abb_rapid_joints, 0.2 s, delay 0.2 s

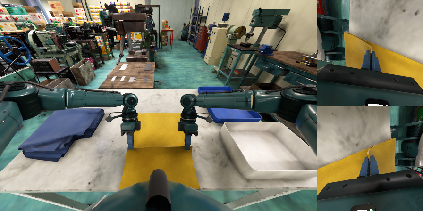R joints 89 31 -109 93 116 -87 -33, 363 -131 48, -53 1 -85, -85 0 53, 4. L joints 91 29 -112 92 119 -85 -34, 365 125 49, -53 0 -85, 85 0 -53, 3. Torso joints 362. Base. Head 0 40. Camera 114 0 499, 77 0 -64, 0 -100 0
T_ROB_R: MoveAbsJ [89.1,31.1,-109.4,93.0,116.5,-86.7,-33.2], vmax, fine, tool0;
T_ROB_R: g_MoveTo 4.0;
T_ROB_L: MoveAbsJ [91.0,29.3,-111.8,92.0,118.6,-85.4,-34.0], vmax, fine, tool0;
T_ROB_L: g_MoveTo 2.8;
Set_torso [361.6];
Set_base [0.0,0.0,0.0];
Set_head [-0.1,39.9];

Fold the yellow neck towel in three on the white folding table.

T_ROB_R: MoveAbsJ [86.3,28.0,-110.7,85.8,117.8,-87.4,-37.7], vmax, fine, tool0;
T_ROB_R: g_MoveTo 6.4;
T_ROB_L: MoveAbsJ [87.2,26.7,-112.0,84.9,119.0,-86.7,-38.2], vmax, fine, tool0;
T_ROB_L: g_MoveTo 0.0;
Set_torso [363.2];
Set_base [-0.1,0.0,0.0];
Set_head [0.1,39.9];
